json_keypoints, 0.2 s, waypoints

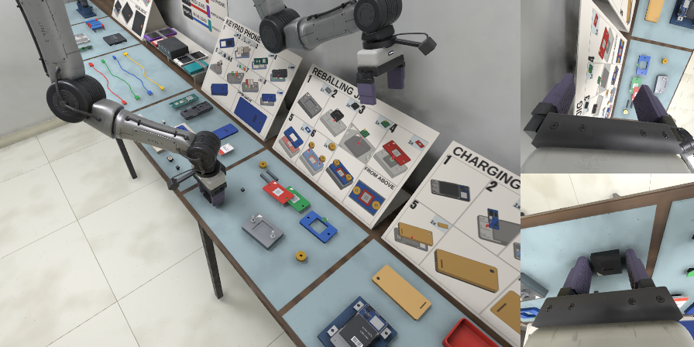R 390 -92 15, 0 0 -100, -100 -2 0, 56. L 617 274 329, 38 0 -93, 0 -100 0, 94. Base. Camera 956 -361 747, -54 43 -73, 62 78 0
{"right": {"points": [390.0, -92.3, 134.8, 428.5, -91.6, 15.0, 352.5, -93.3, 14.7]}, "left": {"points": [571.6, 273.3, 440.0, 616.8, 216.6, 328.7, 616.9, 330.6, 329.0]}, "base": [0.0, 0.0, 0.000]}

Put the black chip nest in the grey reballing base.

{"right": {"points": [390.0, -91.9, 133.5, 428.2, -91.3, 13.6, 352.7, -93.0, 13.3]}, "left": {"points": [571.6, 273.1, 440.1, 616.7, 216.3, 328.8, 616.9, 330.3, 329.1]}, "base": [0.3, 0.0, 0.000]}
